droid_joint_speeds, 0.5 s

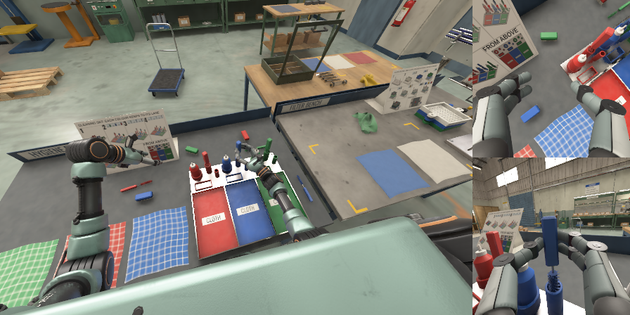R joints 5 2 64 134 -42 -44, 616 -139 170, 86 49 16, 50 -87 -2, 17, tips 0 -18 145, 12 15 146, -12 16 146. L joints 17 19 105 37 -93 65, 575 254 249, 43 -30 -85, -58 -82 0, 61, tips 0 40 145, 12 -38 146, -12 -39 146. Torso joints 879. Base. Head -12 54. Camera 125 -15 791, 57 -12 -81, -21 -98 0

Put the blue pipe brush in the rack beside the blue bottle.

[0.05, 0.00, -0.15, 0.07, -0.07, -0.10, 0.98, 0.000, 0.000, 0.000, 0.000, 0.000, 0.000, 0.000, 0.000, 0.000, 0.00, 0.00, 0.00, 0.00, 0.00, 0.00, 0.51, 0.000, 0.000, 0.000, 0.000, 0.000, 0.000, 0.000, 0.000, 0.000, 0.000, 0.000, 0.000, 0.000, 0.00, 0.00]
